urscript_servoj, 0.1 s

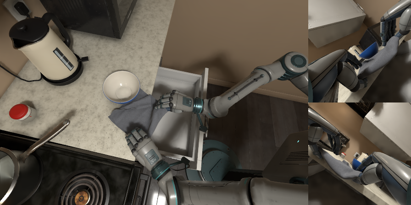R joints 95 6 78 89 -17 48 -87, 588 266 939, 58 51 -64, 48 42 77, 0, tips 18 47 121, 21 61 122, 4 51 124, -13 50 120, -28 52 107. L joints 152 7 -38 123 -67 80 7, 554 400 930, 70 -3 -71, -71 4 -70, 40, tips 16 -20 122, 21 -75 123, 4 -75 123, -12 -76 120, -27 -77 107. Torso joints 673. Camera 461 439 1480, 27 -29 -92, -66 -75 5
servoj([1.6602, 0.1043, 1.3556, 1.5490, -0.2890, 0.8347, -1.5256]) # right
rq_move(255) # right
set_thumb([0.018, 0.047, 0.121]) # right
set_index([0.021, 0.061, 0.122]) # right
set_middle([0.004, 0.051, 0.124]) # right
set_ring([-0.013, 0.050, 0.120]) # right
set_little([-0.028, 0.052, 0.107]) # right
servoj([2.6456, 0.1295, -0.6616, 2.1522, -1.1754, 1.3880, 0.1163]) # left
rq_move(145) # left
set_thumb([0.016, -0.020, 0.122]) # left
set_index([0.021, -0.075, 0.123]) # left
set_middle([0.004, -0.075, 0.123]) # left
set_ring([-0.012, -0.076, 0.120]) # left
set_little([-0.027, -0.077, 0.107]) # left
set_torso([0.673])

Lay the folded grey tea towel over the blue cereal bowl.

servoj([1.6603, 0.1034, 1.3554, 1.5481, -0.2883, 0.8349, -1.5260]) # right
set_thumb([0.017, 0.063, 0.113]) # right
set_index([0.021, 0.055, 0.121]) # right
set_middle([0.005, 0.042, 0.121]) # right
servoj([2.6577, 0.1205, -0.6674, 2.1565, -1.1803, 1.3809, 0.1292]) # left
rq_move(146) # left
set_thumb([0.015, -0.020, 0.122]) # left
set_ring([-0.012, -0.075, 0.119]) # left
